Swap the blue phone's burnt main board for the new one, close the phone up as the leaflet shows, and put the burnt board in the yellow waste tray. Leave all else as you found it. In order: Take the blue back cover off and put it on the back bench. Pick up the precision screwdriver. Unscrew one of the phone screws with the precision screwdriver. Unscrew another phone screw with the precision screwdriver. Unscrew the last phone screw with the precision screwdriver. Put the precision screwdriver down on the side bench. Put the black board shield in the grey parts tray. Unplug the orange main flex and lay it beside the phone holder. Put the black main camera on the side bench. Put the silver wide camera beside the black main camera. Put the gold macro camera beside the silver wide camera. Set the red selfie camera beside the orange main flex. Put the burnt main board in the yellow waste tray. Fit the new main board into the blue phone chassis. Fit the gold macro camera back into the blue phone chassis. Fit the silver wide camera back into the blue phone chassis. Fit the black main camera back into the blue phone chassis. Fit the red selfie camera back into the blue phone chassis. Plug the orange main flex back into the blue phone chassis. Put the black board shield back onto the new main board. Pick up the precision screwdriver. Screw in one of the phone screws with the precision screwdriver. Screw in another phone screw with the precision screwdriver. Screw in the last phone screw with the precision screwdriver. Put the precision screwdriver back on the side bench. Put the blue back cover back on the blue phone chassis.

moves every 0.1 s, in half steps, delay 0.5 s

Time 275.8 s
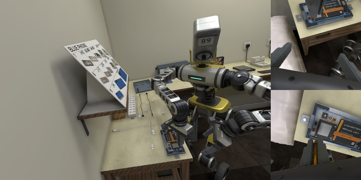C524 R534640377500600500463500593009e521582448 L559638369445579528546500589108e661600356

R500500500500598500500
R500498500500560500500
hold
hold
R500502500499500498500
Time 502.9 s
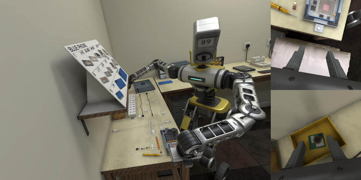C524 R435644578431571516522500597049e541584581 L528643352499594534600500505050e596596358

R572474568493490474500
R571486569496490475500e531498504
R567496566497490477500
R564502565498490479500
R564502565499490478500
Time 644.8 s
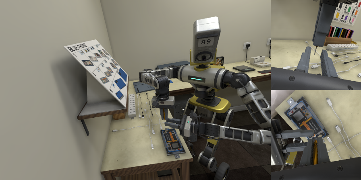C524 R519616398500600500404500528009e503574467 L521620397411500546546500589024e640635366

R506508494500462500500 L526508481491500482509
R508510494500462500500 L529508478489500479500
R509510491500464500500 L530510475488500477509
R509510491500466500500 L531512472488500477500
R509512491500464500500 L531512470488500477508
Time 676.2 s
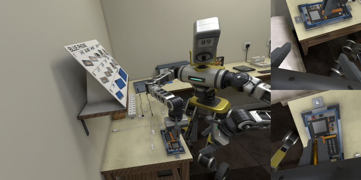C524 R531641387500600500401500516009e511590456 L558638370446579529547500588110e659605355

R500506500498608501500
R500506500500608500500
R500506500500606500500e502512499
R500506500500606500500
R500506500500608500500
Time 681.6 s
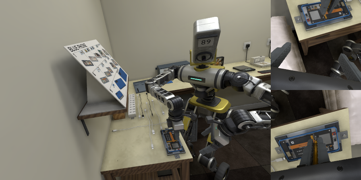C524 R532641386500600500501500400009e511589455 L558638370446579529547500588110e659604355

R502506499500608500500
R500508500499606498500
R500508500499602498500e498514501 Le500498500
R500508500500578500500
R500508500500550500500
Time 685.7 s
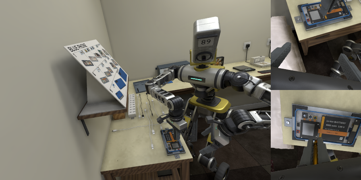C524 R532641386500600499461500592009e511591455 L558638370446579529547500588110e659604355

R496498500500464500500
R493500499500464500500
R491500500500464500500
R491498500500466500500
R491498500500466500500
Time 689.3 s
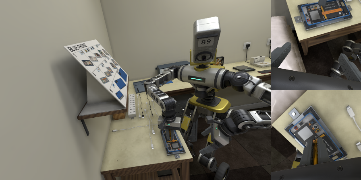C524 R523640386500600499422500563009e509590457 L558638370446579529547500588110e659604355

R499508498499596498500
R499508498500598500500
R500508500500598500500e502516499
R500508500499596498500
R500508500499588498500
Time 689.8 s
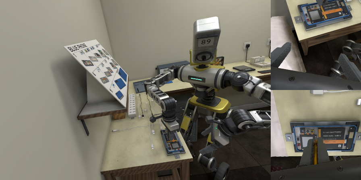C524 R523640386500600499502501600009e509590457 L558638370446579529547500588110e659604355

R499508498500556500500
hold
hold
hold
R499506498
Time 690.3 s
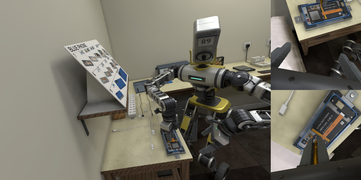C524 R523640386500600499575501566009e509592457 L558638370446579529547500588110e659604355

R499504498
R499502498
R500500500500492500500
R500500500500456500500
R502500499500416500500
R500498500500398500500
R500498500500394500500
R500500500500394500500
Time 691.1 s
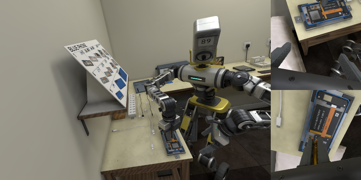C524 R523640386499600499584501554009e509592457 L558638370446579529547500588110e659604355

R500500500500394500500
R500500500500394500500
R500500500501396502500
R500500500498396501500
R500500500500394500500
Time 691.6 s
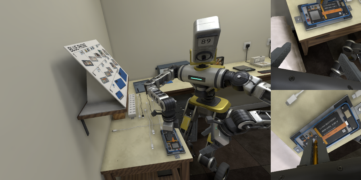C524 R523640386500600499516501599009e509591457 L558638370446579529547500588110e659604355

R498500501500394500500
R500500500500394500500
R500502500500394500500
R502500499500394500500
R500500500500396500500
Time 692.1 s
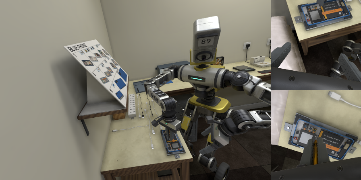C524 R523640386500600499425501566009e509590457 L558638370446579529547500588110e659604355

R500500500500396500500
R500500500500394500500
R500500500498394501500
R500500500498394501500
R500498500501394502500
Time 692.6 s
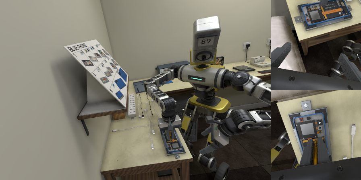C524 R523640386500600500404500471009e509589457 L558638370446579529547500588110e659604355

R500500500501394502500
R500500500500394500500
R500500500500396500500
R500500500501396502500
R500500500501394502500
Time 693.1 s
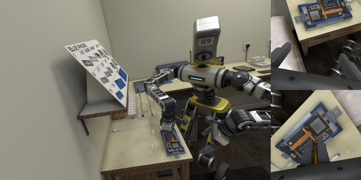C524 R523640386500600499475499403009e509588457 L558638370446579529547500588110e659604355

R500500500500394500500
R500500500502394499500
R500500500500402500500
R500500500500440500500
R500500500501480502500
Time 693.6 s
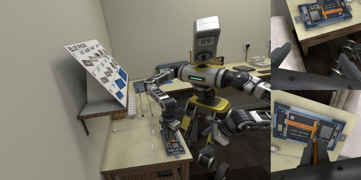C524 R523640386499600499569500427009e509588457 L558638370446579529547500588110e659604355

hold
R500500500500500500500
hold
hold
hold
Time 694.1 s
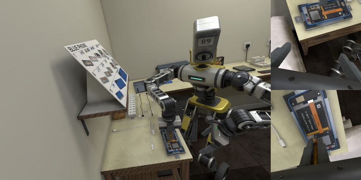C524 R523640386500600500600500496009e509588457 L558638370446579529547500588110e659604355

R500502500
R500504500
R500506500500508500500
R500506500500546500500
R500506500500584500500
R499506498500602500500
R499506498500606500500e501512502
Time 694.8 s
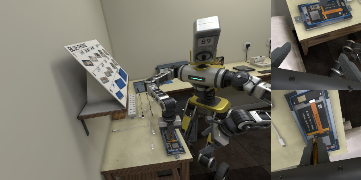C524 R523640386500600499600500496009e509588457 L558638370446579529547500588110e659604355

R499506498499606498500
R500506500499608498500
R500506500500608500500
R499506498500606500500
R499506498500606500500
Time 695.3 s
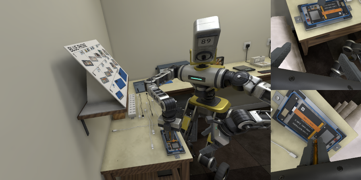C524 R523640386499600500572500430009e509588457 L558638370446579529547500588110e659604355

R500506500498608501500
R500506500498608501500
R500506500499606498500
R501506497499606498500
R501506497500606500500
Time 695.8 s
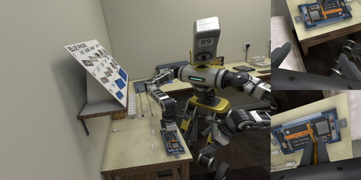C524 R523640386500600500479500402009e509589457 L558638370446579529547500588110e659604355

R501506497500606500500
R500506500499606498500
R500506500499608498500
R500506500500608500500
R500506500500606500500
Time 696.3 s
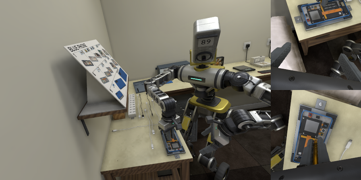C524 R523640386500600500406500467009e509589457 L558638370446579529547500588110e659604355

R500506500500606500500
R502506499500606500500
R502506499500606500500e502512499
R502506499499606498500
R502506499499608498500
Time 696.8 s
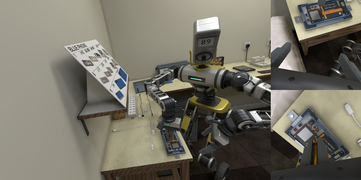C524 R523640386500600500422500563009e509590457 L558638370446579529547500588110e659604355

R499506498499608498500
R499506498500606500500
R499506498500606500500
R499506498500600500500
R499506498499562498500
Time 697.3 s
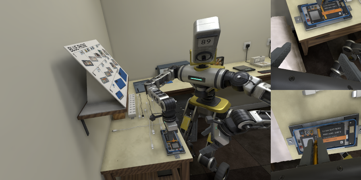C524 R523640386500600499512501599009e509591457 L558638370446579529547500588110e659604355

hold
R500506500500504500500
hold
hold
R500504500
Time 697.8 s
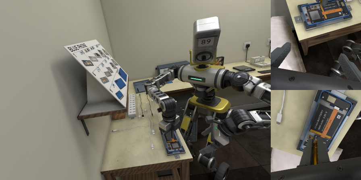C524 R523640386500600499584500554009e510592457 L558638370446579529547500588110e659604355

R500502500
R500498500
R500496500500492500500
R500496500500454500500
R500500500500416500500
R498502501500398500500
R498500501500396500500
R500500500500396500500
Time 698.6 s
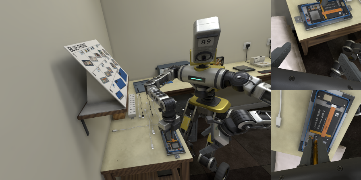C524 R523640386500600500584500554009e509592457 L558638370446579529547500588110e659604355

R502500499498394501500
R502500499498394501500
R500498500501394502500
R500500500501394502500
R500500500500394500500
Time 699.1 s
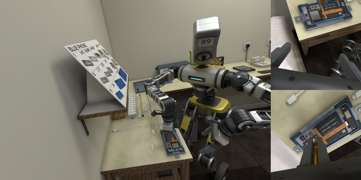C524 R523640386500600500516500599009e509591457 L558638370446579529547500588110e659604355

R500500500500394500500
R500500500500396500500
R500500500500396500500
R500500500500394500500
R500500500500394500500
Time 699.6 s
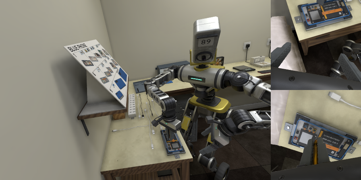C524 R523640386500600500424500565009e509590457 L558638370446579529547500588110e659604355

R500500500500394500500
R500500500500394500500
R500502500501396502500
R500500500501396502500
R500500500500394500500
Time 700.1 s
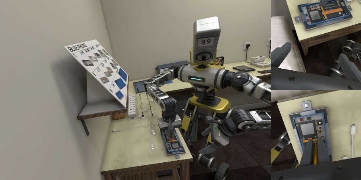C524 R523640386500600500408500461009e509589457 L558638370446579529547500588110e659604355

R500500500500394500500
R500500500500394500500
R500500500500394500500
R500500500500394500500
R500500500500394500500
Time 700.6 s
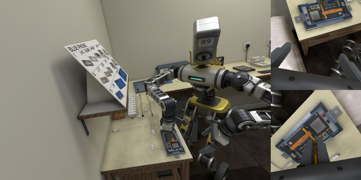C524 R523640386499600500485500401009e509588457 L558638370446579529547500588110e659604355

R500500500501396502500
R500500500501396502500
R500500500500402500500
R500500500500440500500
R500500500500480500500
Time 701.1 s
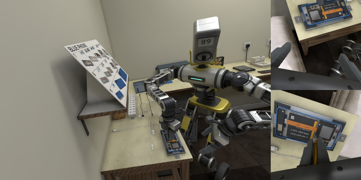C524 R523640386500600499576499435009e509588457 L558638370446579529547500588110e659604355

hold
R500500500500500500500
hold
hold
R502500499
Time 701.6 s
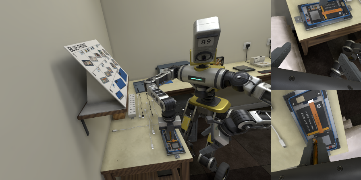C524 R523640386500600499600500496009e509588457 L558638370446579529547500588110e659604355

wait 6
R499500503
hold
hold
hold
hold
R500502500
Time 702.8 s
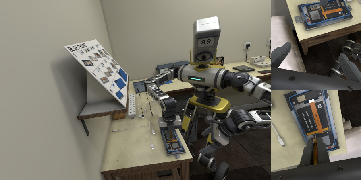C524 R524640386500600499600500497009e509588457 L558638370446579529547500588110e659604355

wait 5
R500504500
R500506500500506500500
R500506500500544500500
R499506498500586500500
R499506498500602500500
R499506498500606500500
R500506500500608500500
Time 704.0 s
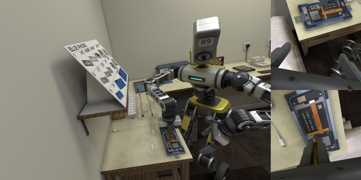C524 R523640386500600499600500495009e509588457 L558638370446579529547500588110e659604355

R498506501499606498500e498512501
R498506501499606498500
R498506501500608500500
R498506501500606500500
R498506501500606500500
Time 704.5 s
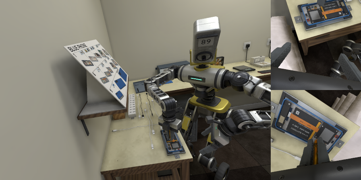C524 R523641386499600500547500412009e509588457 L558638370446579529547500588110e659604355

R498506501500608500500
R498506501502608499500
R498506501502606499500
R498506501500606500500
R498506501500606500500
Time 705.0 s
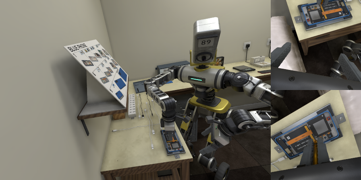C524 R523641386500600499460499408009e509589457 L558638370446579529547500588110e659605355

R498506501502606499500
R498506501502608499500
R500506500500608500500
R501506502500606500500e500512500
R501506502502606499500
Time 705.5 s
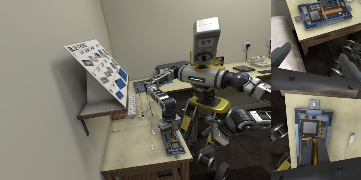C524 R523641386500600499401500486009e509590457 L558638370446579529547500588110e659605355

R501506502502606499500
R501506502502606499500
R501506502500608500500
R501506502500608500500
R500506500501606497500
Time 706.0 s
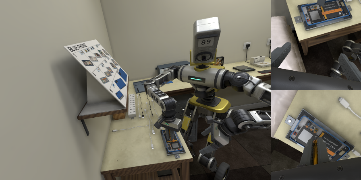C524 R523641386500600499444501583009e509591457 L558638370446579529547500588110e659604355

R500506500501606497500
R501506502502606499500
R501506502500600500500
R500506500500562500500
hold
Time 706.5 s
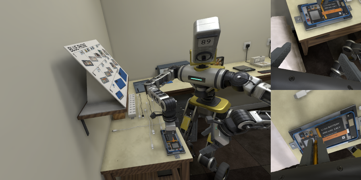C524 R523641386500600499541501591009e509592457 L558638370446579529547500588110e659604355

R500506500502504499500
hold
hold
R498504501
R498502501
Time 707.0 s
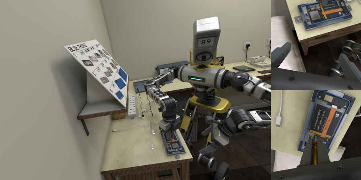C524 R523641386499600499584501555009e509592457 L558638370446579529547500588110e659604355

R498500501
R500498500500492500500
R500498500500456500500
R500498500500416500500
R500500500500398500500
R500500500500396500500
R500500500500394500500
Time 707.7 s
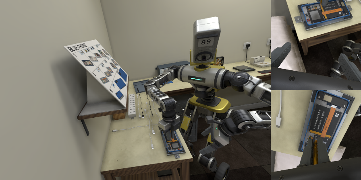C524 R523641386500600500584500555009e509592457 L558638370446579529547500588110e659604355

R499500498500394500500
R499500498498396501500
R502500499498394501500
R501498502500394500500
R501498502500394500500
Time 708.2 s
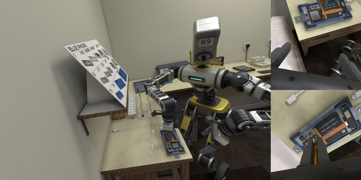C524 R523640386500600500516500599009e509591457 L558638370446579529547500588110e659604355

R500500500500396500500
R500502500501396502500
R500502500501394502500
R500500500500394500500
R500498500500394500500
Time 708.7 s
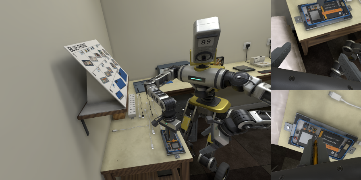C524 R523640386500600500424500565009e509590457 L558638370446579529547500588110e659604355

R500498500500394500500
R500500500500396500500
R500500500500396500500
R500500500500394500500
R500500500500394500500
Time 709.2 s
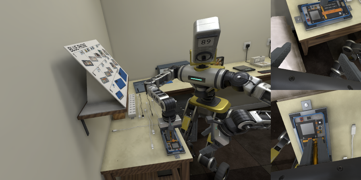C524 R523640386500600500405500470009e509589457 L558638370446579529547500588110e659604355

R500500500500394500500
R500500500500394500500
R500500500501396502500
R500500500501396502500
R500500500500394500500
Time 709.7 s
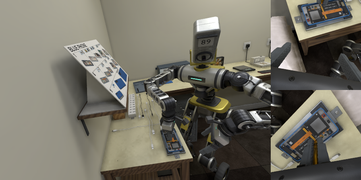C524 R523640386500600500475500403009e509589457 L558638370446579529547500588110e659604355

R500500500500394500500
R500500500500396500500
R500500500500402500500
R499500498500440500500
R500500500500480500500
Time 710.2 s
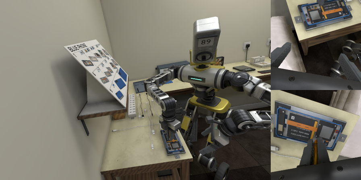C524 R523640386499600500569500427009e509588457 L558638370446579529547500588110e659604355

R500500500
hold
hold
R500502500
R500506500
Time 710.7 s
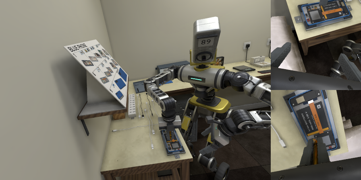C524 R523640386500600499600500496009e509588457 L558638370446579529547500588110e659604355

R500506500
R500506500500506500500
R500506500500544500500
R502506499500586500500
R500506500500604500500
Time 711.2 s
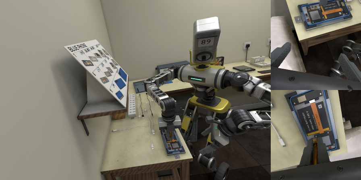C524 R523641386500600499600500496009e509588457 L558638370446579529547500588110e659604355

R500506500500606500500
R500506500499606498500e500512500
R499506498499606498500
R499506498500606500500
R500506500500608500500
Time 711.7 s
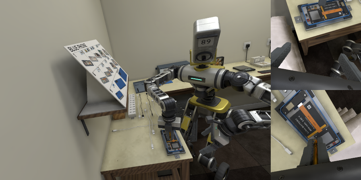C524 R523641386499600499584500446009e509588457 L558638370446579529547500588110e659604355

R500506500500608500500
R500506500499606498500
R500506500500606500500
R498506501500606500500
R498506501500608500500
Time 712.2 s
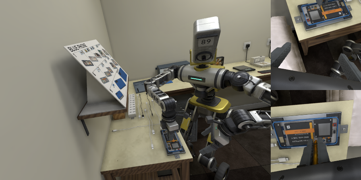C524 R523641386499600500498500400009e509589457 L558638370446579529547500588110e659604355

R498506501500608500500
R498506501500606500500
R498506501500606500500
R498506501500608500500
R498506501500608500500
